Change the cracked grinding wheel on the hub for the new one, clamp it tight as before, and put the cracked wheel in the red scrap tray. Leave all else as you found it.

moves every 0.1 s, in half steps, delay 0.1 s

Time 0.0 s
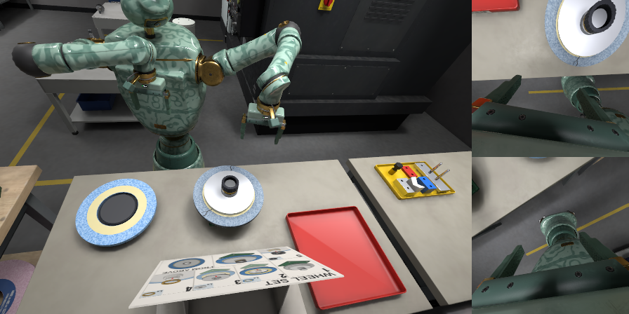C547 R433626418500600500401500511110e363578401 L534625387500600500401500512110e552561456

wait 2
L500500498498498500500
L504502492494496500500
L506502486490496500500
R500498502 L509504482486494502500
L509504476480490501500
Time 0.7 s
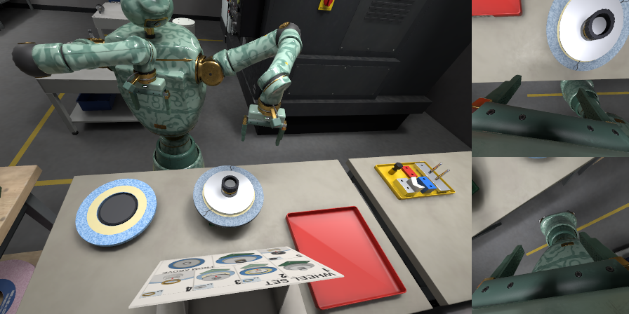C547 R433626418500600500401500511110e363578401 L535626384500600493400500508110e553563457

L509504468476490501500
L509504462472490501500
L508502454468488503500e520538511
L504496448464488507500e520544509
L498490440460490509500e520548507
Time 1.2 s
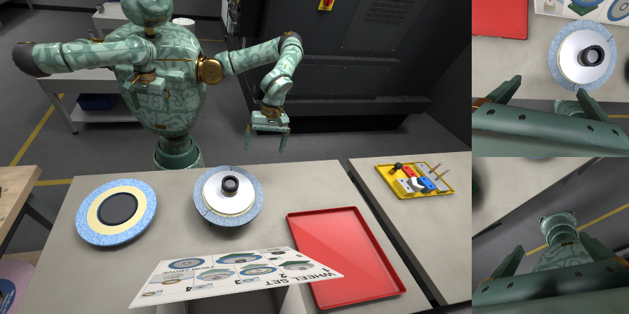C547 R433626418500600500401500511110e363578401 L537626372499594467400498497110e558572460

L492484434456492508500e520552503
L480476429452494510500e518554499
L469464425447498514500e514556492
L455448422445502516500e513558484
L439432424441506518500e511558478
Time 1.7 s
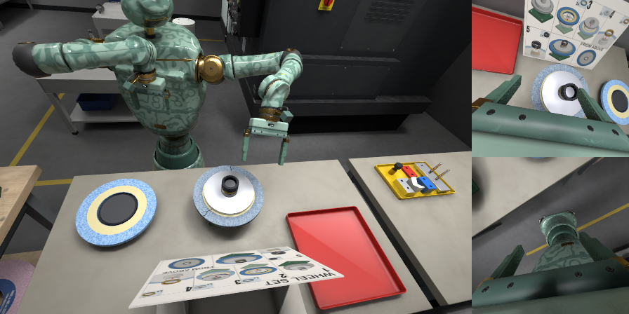C547 R433626418500600500401500511110e363579401 L530618352491570429401485497110e562587458

L422416431437512520500e507552474
L408400441435520522500e503552464
L402390451435526522500e498548456
L403388459435528520500e492542448
L415394463439528518500e490538442
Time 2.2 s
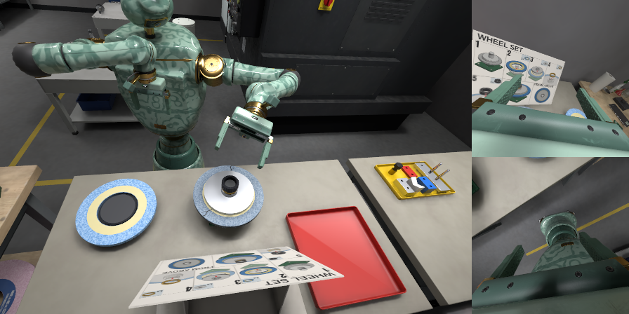C547 R433626418500600500401500511110e363578401 L506592336467516407408473528110e562601447

L423404467441530514500e484532439
L423420475446534508500e478526435
L416438485450538502500e474524435
L406454497454540496500e468518431
L396472510458544489500e464516431
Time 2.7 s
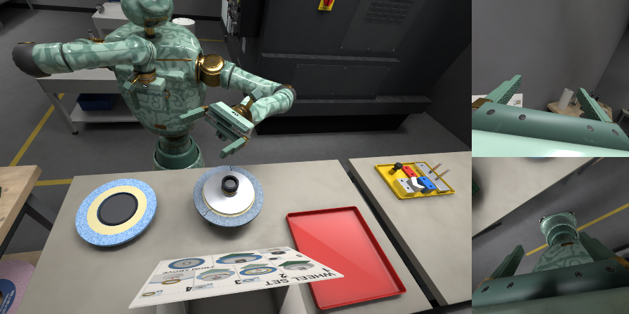C547 R433626418500600499401500511110e363578401 L483572331438472426425492566110e556608429

L385494520463548481500e458512429
L379520528469550471500e454504430
L381540536475550463500e452496434
L385560540481550457500e452488440
L395578538486548451500e448482442
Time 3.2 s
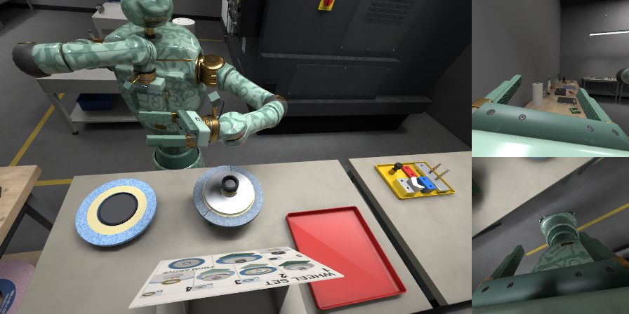C547 R433626418499600500401500511110e363578401 L451579338406481471467529590110e544608411

L411592535490544444500e448480448
L427600531496538438500e448474452
L447604524498532436500e445472456
L465604517500526434500e445468460
L484598509502520432500e447464466
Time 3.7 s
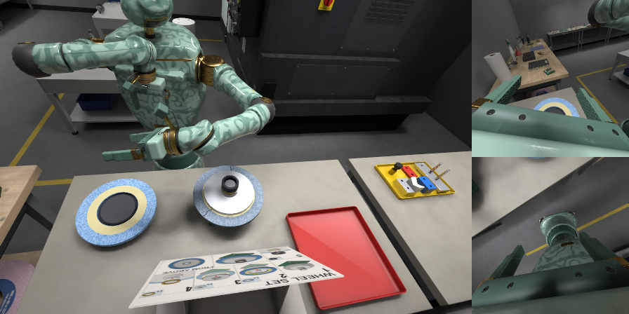C547 R433626418500600500401500511110e363578401 L433606345407536505518536591110e530602398

L502590502502512430500e447464470
L516576495502506432500e447464474
L526562491502500436500e451464478
L532548487502494438500e453464482
L537534483502490442500e453466484
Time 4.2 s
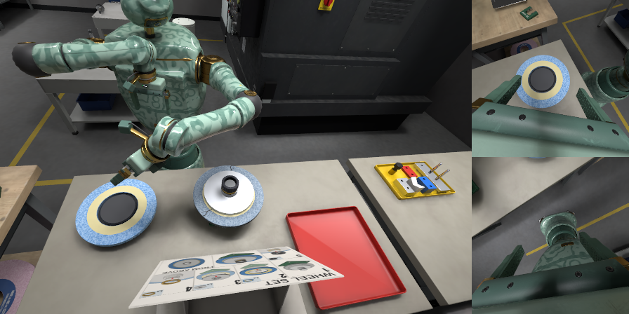C547 R433626418499600500401500511110e363578401 L438626343444583510538514591110e516593391

L539522483500488448500e458470489
L539512483498488452500e462474493
L535504483497486458500e462478493
L531498485495486464500e468478495
L526494489495486468500e474478499
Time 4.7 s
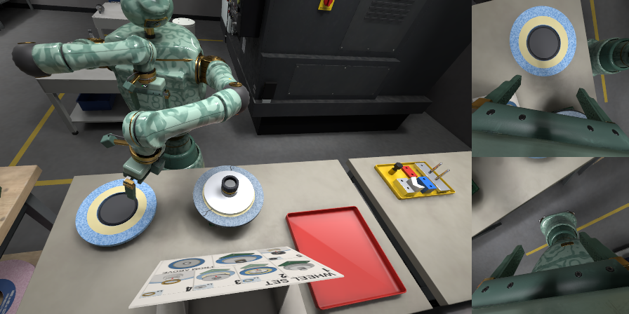C547 R433626418500600500401500511110e363578401 L448629338482598504528501596110e506586389

L524492491497486474500e478484499
L518492493497490480500e482488499
L512494494496492486500e488492500
L508494498498494490500
L504496500
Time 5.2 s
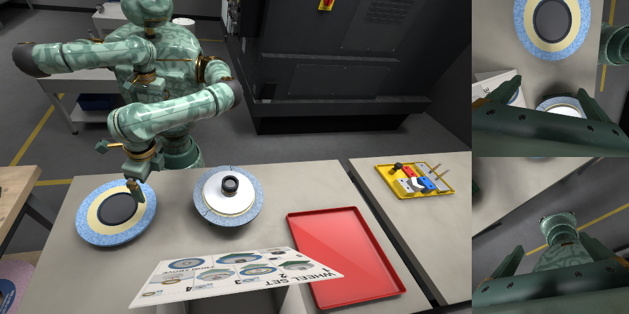C547 R433626418500600500401500511110e363579401 L453627336499600500519500598110e502582389

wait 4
L500498502
hold
L500498502
hold
hold
R474502491500544500474
R449504482500590500500
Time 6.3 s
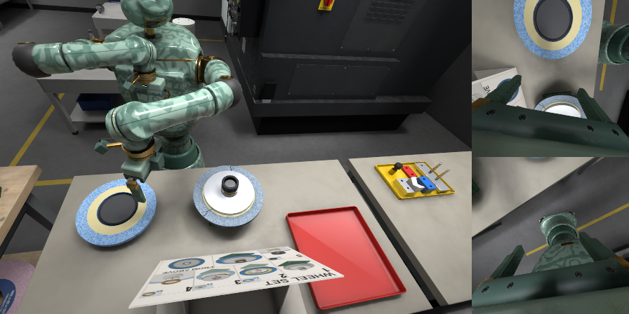C547 R431626417499600499403500524105e361579401 L453627336500600500519500598110e502582389

R439504480500606500500
R439504480500608500500e440526504
R441504480500608500500e440530506
R441504478500608502500e444528508
R441504478500608502500e446528510
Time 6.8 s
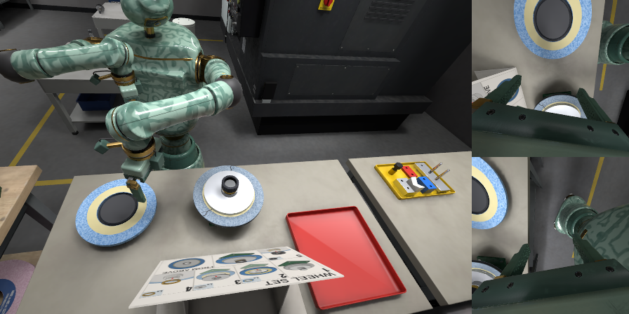C547 R414627411500600500470500595084e344586402 L453627336500600500519500598110e502582389

R441504478500608502500
R441502480500608500500
R441504482500608500500
R439504480500606502500
R441504478500606502500e451524524
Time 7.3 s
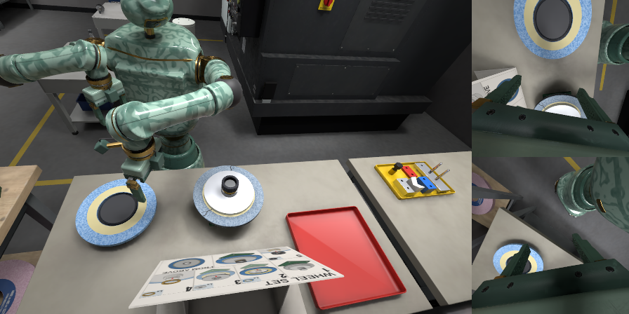C547 R398628404500600500566500575084e328593408 L453627336500600500519500598110e502582389

R441504478500608502500e455528524
R441504480500608502500e457526527
R441504480500608502500e459522529
R441504480500608502500e459516531
R441504478500608502500e457508535
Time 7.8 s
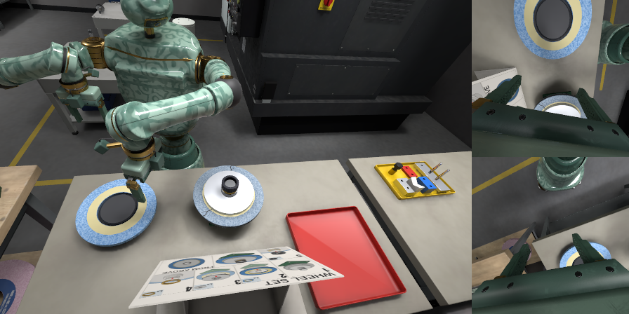C547 R382630398500600500598500482084e316600415 L453627336500600500519500598110e502582389

R441502478500606502500e459500537
R441502480500606502500e463500537
R441504480500608502500e467502535
R441504478500608502500e467504535
R441504478500606502500e469500535
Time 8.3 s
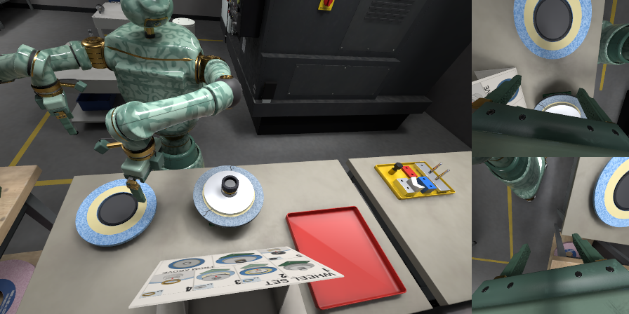C547 R365631392500600500535500406084e306601425 L453627336500600500519500598110e502582389

R439502480500606502500e475498533
R439502480500608502500e477498531
R441504480500608502500e481500527
R441504478500608502500e483500525
R441502478498606502500e485502523
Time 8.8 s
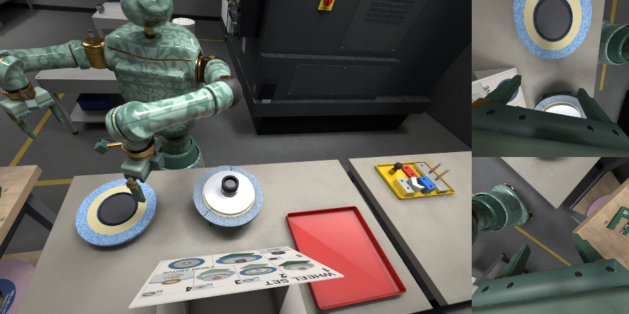C547 R349632385500600501438501421084e300601433 L453627336500600500519500598110e502582389

R447504482498598502500e487508520
R468502491500560500500
R490500498500520500500
hold
hold
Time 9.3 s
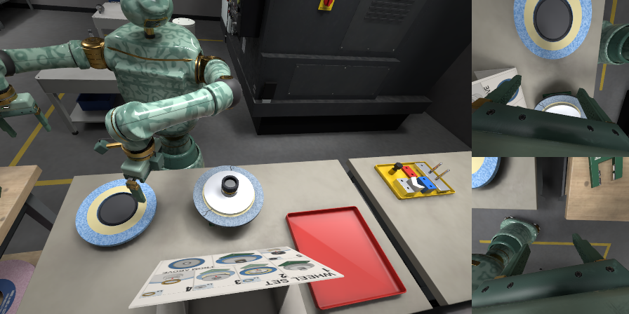C547 R341632383500600500409500458084e298602436 L453627336500600500519500598110e502582389

hold
hold
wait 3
R500496502 L500498502
L500496502
Re500506496 Le504508498
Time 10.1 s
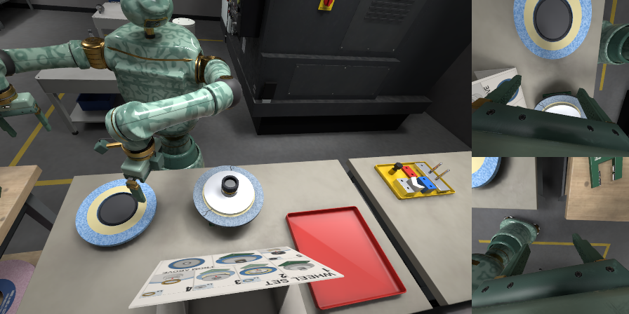C547 R341632383500600500409500458084e298602436 L453627336500600500519500598110e502582389

Re498510492 Le502512498
R500498500e498512492 Le504512496
Re498512492 Le502510496
Re498514490 L500494502e502512496
R502498502e498516488 Le502516494
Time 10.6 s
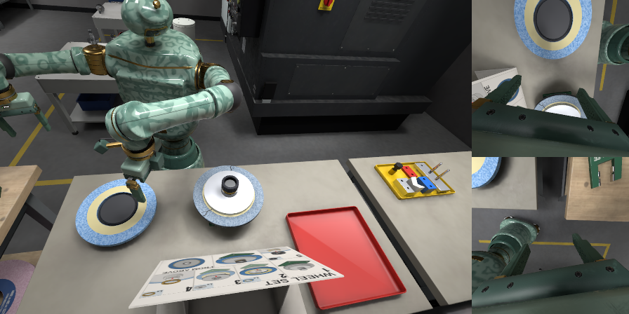C547 R341632383500600500409500458084e298605433 L453627336500600500519500598110e502586388

Re500516488 Le500518496
Re500514490 Le500516496
Re498512492 Le500512496
R500498502e498512490 Le500514496
Re500514490 Le498518496
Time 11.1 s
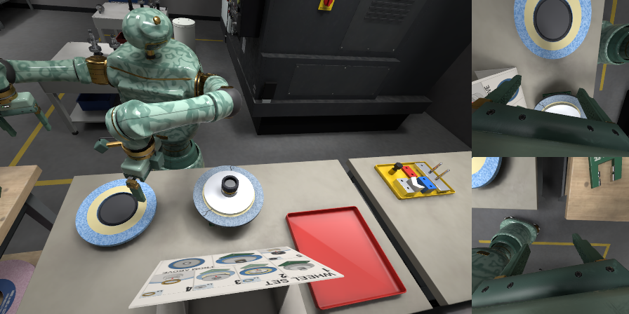C547 R342632383500600500409500458084e298609431 L453627336500600500518500598110e502590386

Re500516488 Le498520494
R500500500e500512490 Le498516496
Re500508494 L500498502e498510498
Re500506496 Le498508498
L500500500
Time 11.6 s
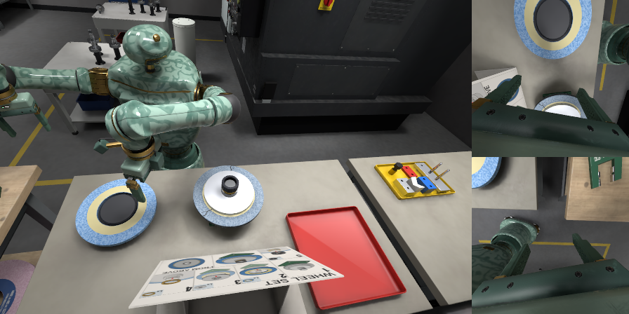C547 R341632383500600500409500458084e298612429 L453627336500600500518500598110e502594385

Re500504498 Le500506498
hold
L500502502
hold
hold
hold
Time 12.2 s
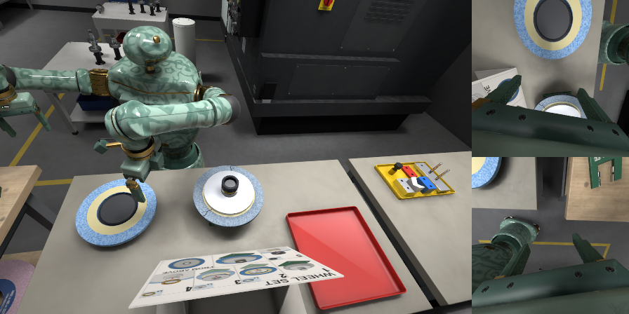C547 R341632383500600500409500458084e298613428 L453627336500600500518500598110e502594385

B500503501
B501510504
B502518507
B503526509
B504533512
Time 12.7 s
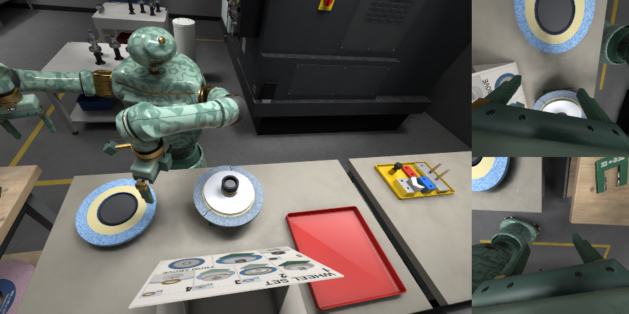C547 R351632380500600500410500456084e306613424 L463627335500600500516500599110e511594385

B505540515
B506547517
B506553520
B506558522
B507562523
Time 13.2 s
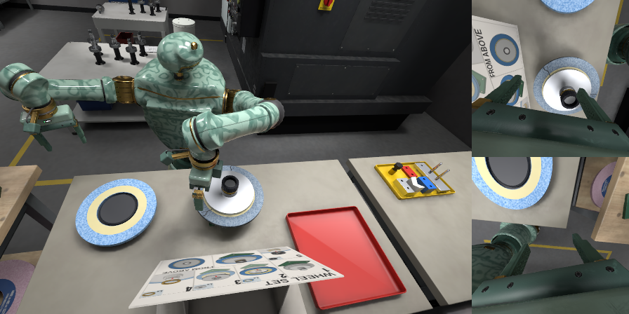C547 R385632369500600500413500450084e337613411 L500627332500600500510500600110e544594385

B507566524
B507569525
B507570526
B507570526
B507569525
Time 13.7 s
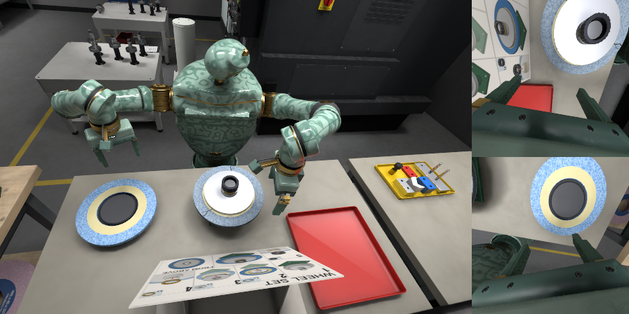C547 R433632359500600500419500442084e382613395 L551627333500600500500500600110e590594390

B507568525
B507565524
B507562523
B506557521
B506552519
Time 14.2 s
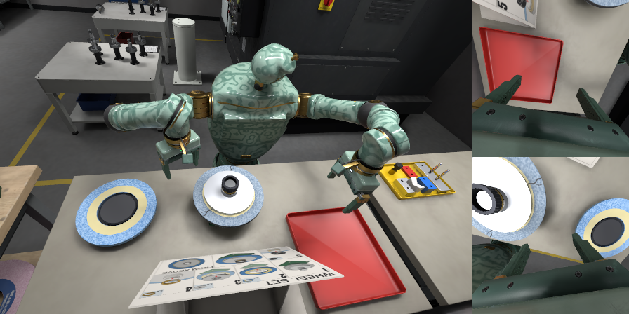C547 R479632353500600500424500435084e425613385 L599627338500600500491500600110e633594398

B506546517
B505540515
B503533512
B503525509
B502516507
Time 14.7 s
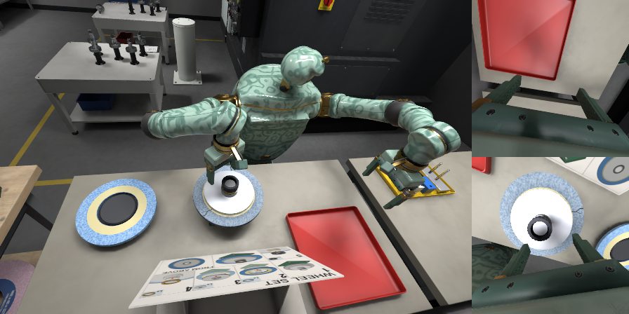C547 R506632352500600500428500431084e450613381 L627627343500600500486500599110e657594405

B501508503
hold
hold
hold
hold
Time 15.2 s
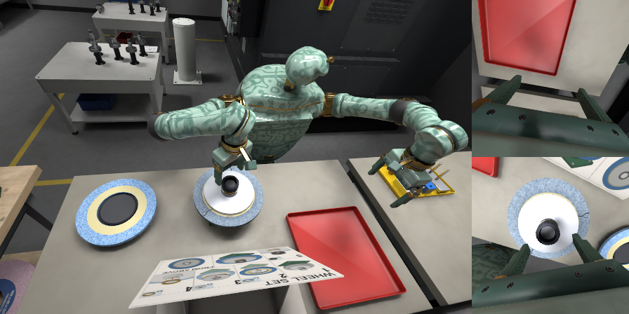C547 R509632352500600500428500431084e453613380 L629627344500600500485500599110e660594406

R506510502500522500500
R508520502500546500500e500512496
R508526500500556500500e498506500
R506528500500558500500e496514500
R502528502500558500500e498532494
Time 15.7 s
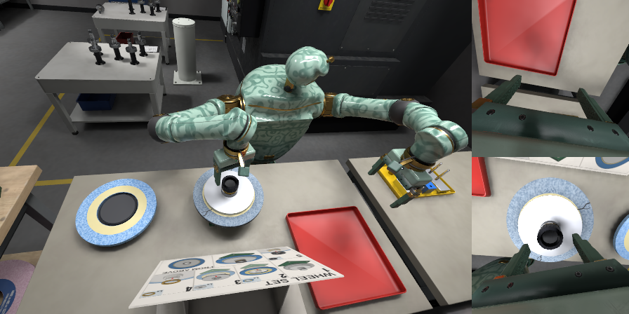C547 R510638352500600500407500463084e452615380 L629627344500600500485500599110e660594406

R500528502500552500500e502548488
R500528502500530500500e502546490
R500526502500510500500e502532494
R500516502
R500508502500500500460
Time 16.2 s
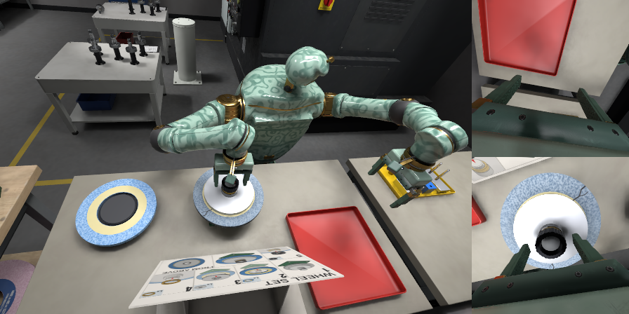C547 R510645352500600500401500488084e453625378 L629627343500600501485500599110e660594406

R500502502500500500460
R500500500500498500460
R502498502500498500490
R502498502500498500490
R502498502500498500490
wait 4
R502498500500492500500
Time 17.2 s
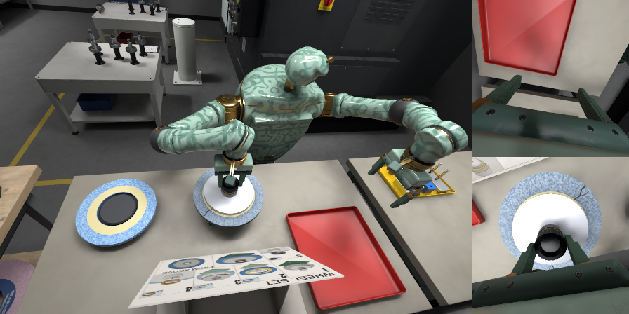C547 R510645352500600500401500488057e453625378 L629627343500600500485500599110e660594406

R502498500500484500500
R502498500500480500500
R502498500500472500500e494490506
R502498500500440500500
R502498500500408500500
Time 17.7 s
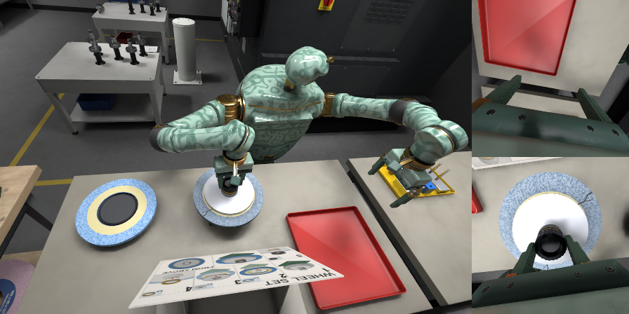C547 R510645352500600500409500459057e452623379 L629627344500600500485500599110e660594406

R500498500500394500500
R500498500500390498500
R500498500500388498500
R500498500500390498500
R500498500500390500500
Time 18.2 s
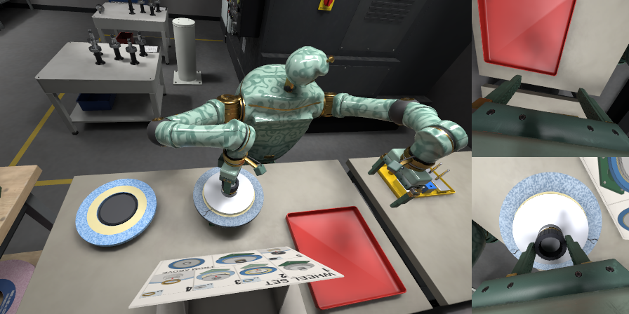C547 R510645352500600500488500401057e451618381 L629627344500600500485500599110e660594406

R500498498500390500500
R500498498500390500500
R500498498500390500500
R500498498500390500500
R500498498500390500500
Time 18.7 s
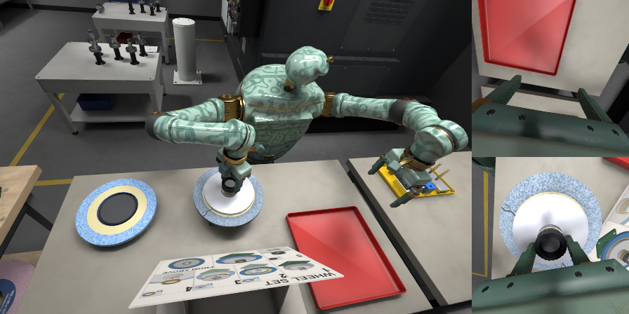C547 R510645352500600500580500440057e450614383 L629627344500600500485500599110e660594406

R500498496500388500500
R500498496500388500500
R500498496500390500500
R502498496500390498500
R502498496500390498500
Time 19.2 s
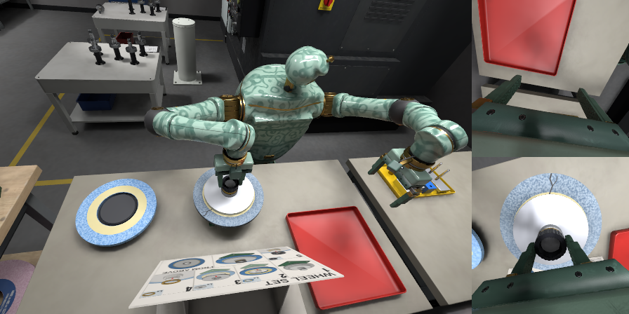C547 R510645352500600500592500540057e449611384 L629627344500600500485500599110e660594406

R502498496500390498500
R502498496500390498500
R502498498500390498500
R504498498500390498500
R504498498502388498500
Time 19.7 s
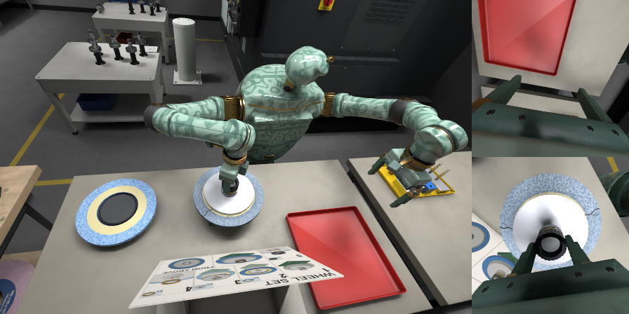C547 R510645352499600500511500599057e449608386 L629627344500600500485500599110e660594406

R504498498502388498500
R504498498502390498500
R502498500502390500500
R502498500502390500500e504484504
R502498500502390500500
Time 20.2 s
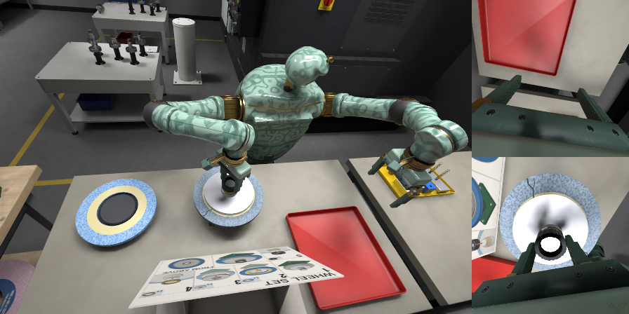C547 R510645352500600500419500559057e449605387 L629627344500600500485500599110e660594406

R502498500502392500500
R502498500500404500500
R502498500500418500500
R502498500500432500500e504478508
R500498500500458500500
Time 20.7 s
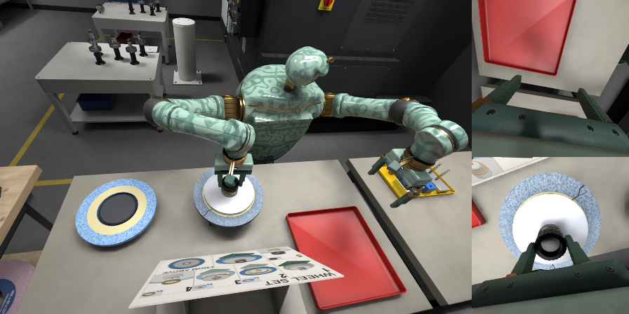C547 R510645352500600500402500478057e449602388 L629627344500600500485500599110e660594406

R500498500
hold
hold
R500498500500500500513
hold
hold
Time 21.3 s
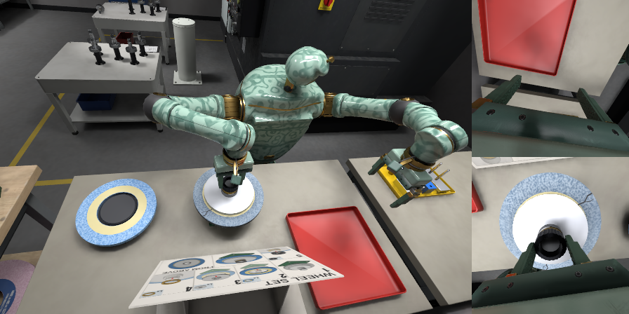C547 R510645352500600500404500471070e449601389 L629627344500600500485500599110e660594406

hold
R500498502500508500500
R500500502500548502500
R500500500500590502500e502496500
R502498500498610500500
